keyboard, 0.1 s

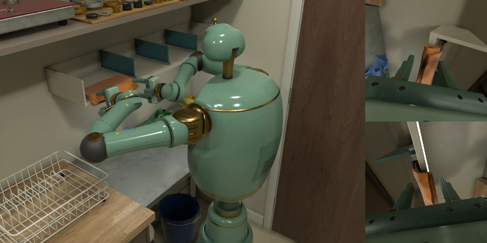R -211 643 1504, -84 10 54, 9 99 -6, 56. L -340 640 1357, -67 31 67, -22 -95 22, 52. Base. Camera 1919, 0 48 88, 100 1 0

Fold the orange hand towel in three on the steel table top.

R> r1 w1 x6 L> r2 s1 x7
